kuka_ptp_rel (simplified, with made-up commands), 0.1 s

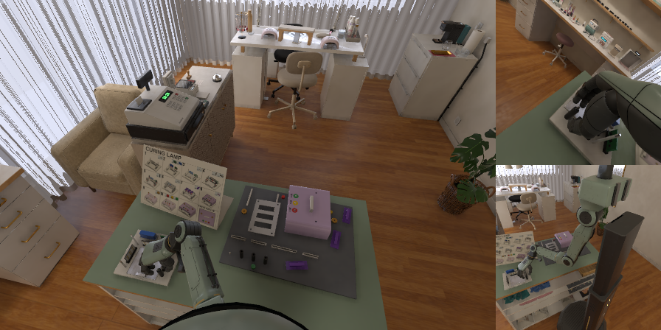R joints -14 11 77 41 -77 -74, 508 258 66, -3 9 -100, 11 99 9, 40, tips 20 27 148, 31 86 150, 8 86 149, -13 49 80. Torso joints 838. Base. Camera 110 -13 990, 69 -11 -72, -16 -99 0

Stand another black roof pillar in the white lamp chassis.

PTP_REL {A1 0.00, A2 -0.10, A3 0.86, A4 -0.11, A5 -0.58, A6 0.51}
GRIP(39.9)
